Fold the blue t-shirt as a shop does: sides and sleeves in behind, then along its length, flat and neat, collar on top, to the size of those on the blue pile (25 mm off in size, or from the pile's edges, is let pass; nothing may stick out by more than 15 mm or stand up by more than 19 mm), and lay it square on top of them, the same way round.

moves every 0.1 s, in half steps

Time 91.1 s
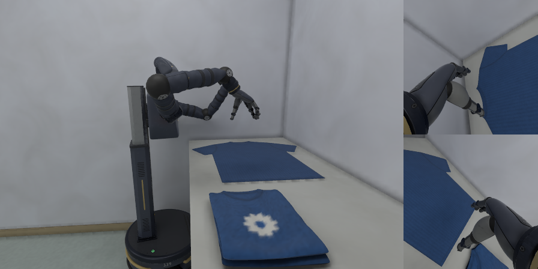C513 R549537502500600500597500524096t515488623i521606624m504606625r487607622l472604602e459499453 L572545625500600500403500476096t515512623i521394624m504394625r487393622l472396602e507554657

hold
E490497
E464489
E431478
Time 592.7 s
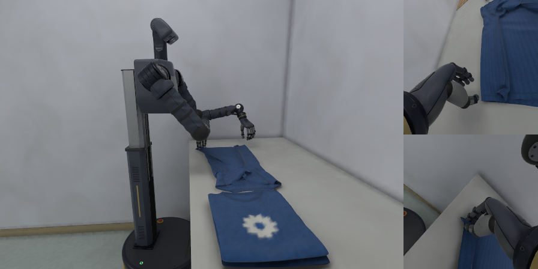C513 R493606604500600502482498598003t514536625i522553626m504554625r487550622l472554609e496554500 L575590611501600500452500588036t515479624i521428626m504428626r487427622l472425609e490555642

Rt501507499i500494498m500495500
Rt501503499m500495500l500497500
Ri499497499m500494500
Rt502517495i498492497m500497498
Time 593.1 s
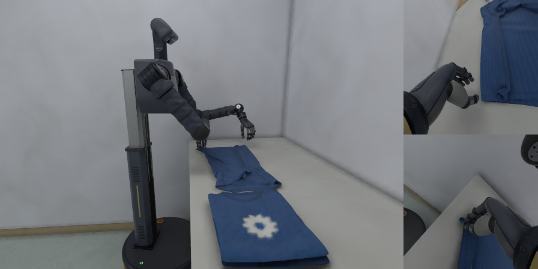C513 R493605604500600502482498598000t514535625i522551626m504550626r487547622l472549610e496554500 L575590611501600500452500588036t515479624i521428626m504428626r487427622l472425609e490555642

Rt503531488i497485494m501495496
Rt506542478i497478489m501492494
Rt507541478m501490494
Ri501476489
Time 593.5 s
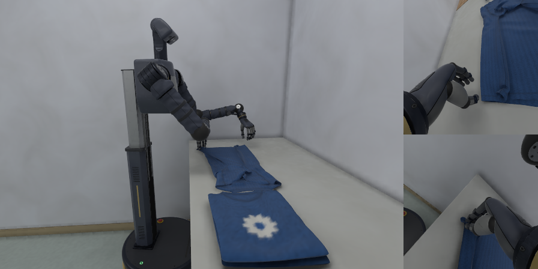C513 R493606603500600502482498598000t514538625i521552626m504551625r487547622l472549610e496554500 L575590611501600500452500588036t515479624i521428626m504428626r487427622l472425609e490555642

Ri498477489
hold
R500504498t506541478
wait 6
Rm501489494
hold
hold
hold
hold
R502496502500500502500
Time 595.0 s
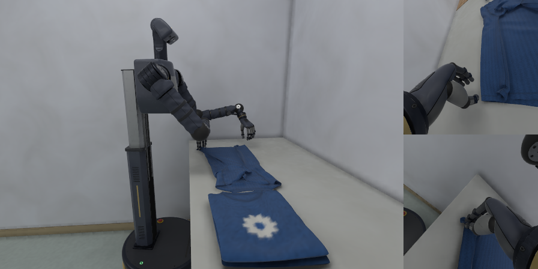C513 R493606603500600502482498598000t514539625i521551626m505551625r487547622l472549610e496554500 L575590611501600500452500588036t515479624i521428626m504428626r487427622l472425609e490555642

R502486504500500504500
R505478508502500506500
R507474507502502506500
R511472507500502506500
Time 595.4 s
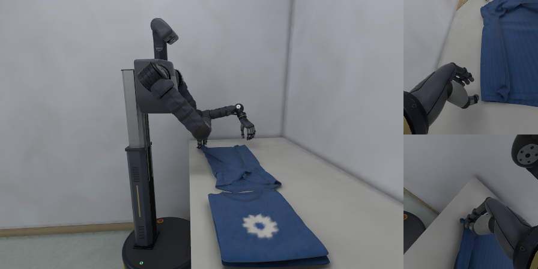C513 R494601605496600503483497598000t514539625i521552626m505551625r487547622l472549610e497552501 L575590611500600500452500588036t515479624i521428626m504428626r487427622l472425609e490555642

R513470509501502508500
R515474509503502510500
R519476508503504508500
R523476508503506508500
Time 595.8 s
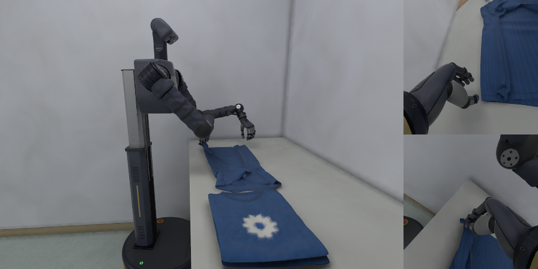C513 R498595607490599504486494599000t514539625i521552626m505551625r487547622l472549610e499551502 L575590611500600500452500588036t515479624i521428626m504428626r487427622l472425609e490555642

R529476508503508510500e522478502
R535478507503508512500e530470502
R539480507503508510500e524474502 L500500500
R541486507503510510500e520478502
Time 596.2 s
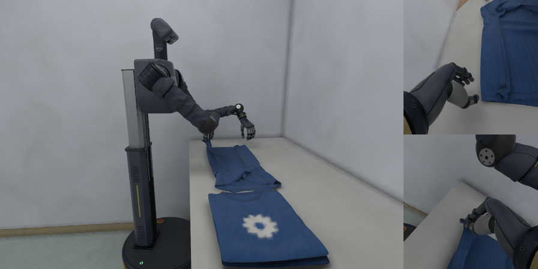C513 R505591608482598507492491599000t514539625i522552626m505551625r487547622l472549610e504546503 L575590611500600500452500588036t515479624i521428626m504428626r487427622l472425609e490554642

R541492507503510510500e520476502
R539496505505508510500e514484503
R537500505505508510500e504494504
R535504505505508510500e506494505
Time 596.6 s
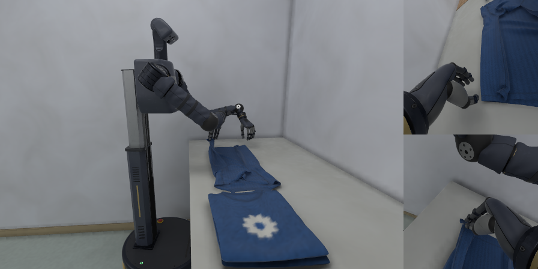C513 R513590610475596512500488599000t514539625i522552626m505551625r487547622l472549610e507542504 L575590611500600500452500588036t515479624i521428626m504428626r487427622l472425609e490555642

R533506505505508510500e510488505
R532508503505508508500e504492506
R530510502503508508500e499498508
R526512502503508508500e497500508
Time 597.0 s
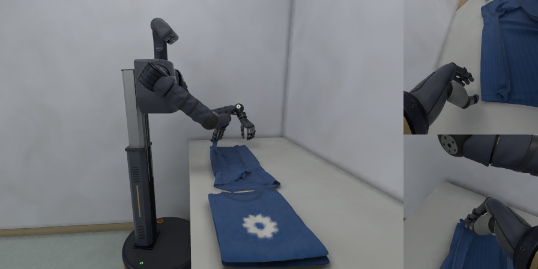C513 R520592611470594516506485599000t514539625i522552626m505551625r487547622l472549610e508541505 L575590611501600500452500588036t515479624i521428626m504428626r487427622l472425609e490554642

R524512502502506506500e501498508
R522512502502504504500e501496508
R518512501502504504500e501496508
R510508499e500498504
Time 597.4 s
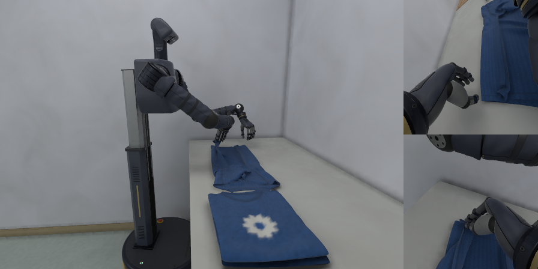C513 R524594611467593518510484598000t514539625i522552626m505551625r487547622l472549610e508540507 L575590611500600500452500588036t515479624i521428626m504428626r487427622l472425609e490554642

hold
R500500500
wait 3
Rm500508500r501507500l499506500
Rl499507501
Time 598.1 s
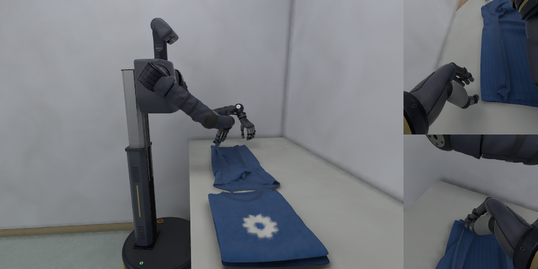C513 R524595611467593519510484598000t514539625i522552626m505551625r487547622l472549610e508540507 L575590611500600500452500588036t515479624i521428626m504428626r487427622l472425609e490554642

Rm500508500r501507500l498509501
Rm500508499r501507500l499511501
Rm500507499r501507499l499511501
Ri497479489m500508498r500507499l500512501
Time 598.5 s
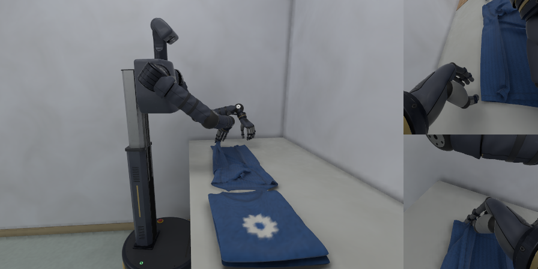C513 R524595611467593519510484598000t508556618i521547625m505570626r489560622l470564611e508540507 L575590611500600500452500588036t515479624i521428626m504428626r487427622l472425609e490554642

Rm499509499r500508500l501512500
Rm499507500r499510500l502510499
Rr499510500l502509498
Rm500502500r499511500l501508498
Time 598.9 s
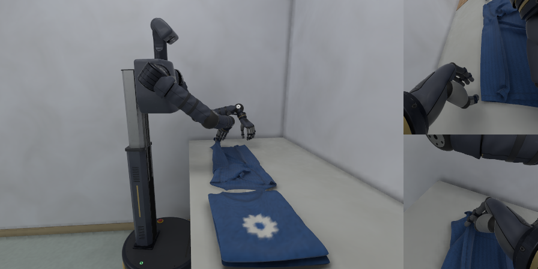C513 R524595611467593519510484598000t510566613i520539621m504580626r488572621l472577610e508540507 L575590611500600500452500588036t515479624i521428626m504428626r487427622l472425609e490554642

Rr500509500
hold
hold
R506502498
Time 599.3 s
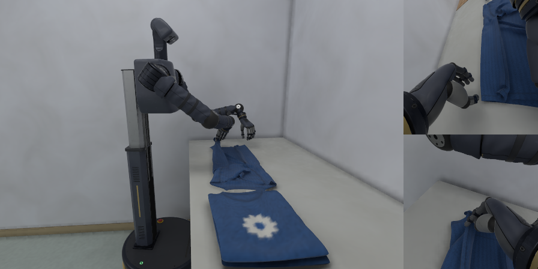C513 R524595611467593519510484598000t510567612i520539621m504581625r488580621l472583609e508540507 L575590611500600500452500588036t515479624i521428626m504428626r487427622l472425609e490554642

R512504495
R513506493
R515508493
R517510493
